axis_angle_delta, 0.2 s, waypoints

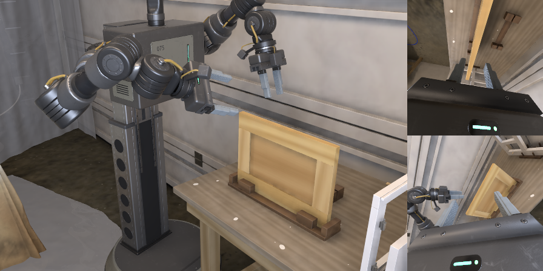R 615 -289 449, 30 89 -35, 57 -46 -68, 84. L 570 -10 382, 31 -6 -95, 18 98 0, 43. Camera 1178 -1018 731, -61 69 -39, 75 66 -2

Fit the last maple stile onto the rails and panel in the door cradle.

done
